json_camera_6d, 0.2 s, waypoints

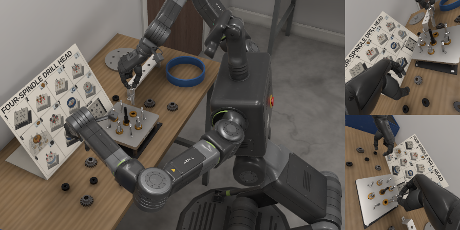R -148 -106 1837, 0 72 69, -97 16 -17, 0, tips 15 36 124, 16 55 125, 7 45 63, -10 43 56, -22 42 51. L -291 91 1729, 1 73 69, 37 64 -68, 34, tips 15 -22 124, 24 -71 125, 6 -71 125, -10 -40 66, -21 -39 60. Camera 1391, 0 -73 -68
{"right": {"position": [-0.148, -0.106, 1.837], "rotation": [0.235, 0.670, -0.704, -0.972, 0.164, -0.169], "gripper": 0.000, "thumb": [0.015, 0.036, 0.124], "index": [0.016, 0.055, 0.125], "middle": [0.007, 0.045, 0.063], "ring": [-0.010, 0.043, 0.056], "little": [-0.022, 0.042, 0.051]}, "left": {"position": [-0.291, 0.091, 1.729], "rotation": [0.931, -0.257, 0.261, 0.366, 0.636, -0.679], "gripper": 0.034, "thumb": [0.015, -0.022, 0.124], "index": [0.024, -0.071, 0.125], "middle": [0.006, -0.071, 0.125], "ring": [-0.010, -0.040, 0.066], "little": [-0.021, -0.039, 0.060]}}

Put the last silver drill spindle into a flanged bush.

{"right": {"position": [-0.147, -0.085, 1.856], "rotation": [0.234, 0.668, -0.706, -0.972, 0.161, -0.171], "gripper": 0.000, "thumb": [0.017, 0.047, 0.120], "index": [0.018, 0.045, 0.122], "middle": [0.006, 0.044, 0.064], "ring": [-0.011, 0.042, 0.056], "little": [-0.021, 0.041, 0.051]}, "left": {"position": [-0.291, 0.091, 1.729], "rotation": [0.931, -0.256, 0.262, 0.366, 0.636, -0.680], "gripper": 0.034, "thumb": [0.015, -0.022, 0.124], "index": [0.024, -0.072, 0.126], "middle": [0.006, -0.072, 0.126], "ring": [-0.010, -0.041, 0.065], "little": [-0.021, -0.039, 0.059]}}
